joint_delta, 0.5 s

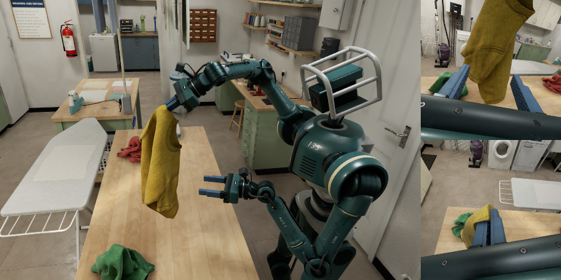R joints 143 0 -125 59 106 -61 38, 636 -19 1446, 82 -4 -57, 15 -95 28, 2. L joints 15 8 -26 132 -3 -55 15, 504 60 1197, 93 -35 -3, -35 -93 0, 70. Torso joints 502. Base. Camera 636 864 1790, -16 -88 -46, -99 17 2

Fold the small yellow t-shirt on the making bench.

R486488515476481474512498 L503484494494478493502500 B500500500
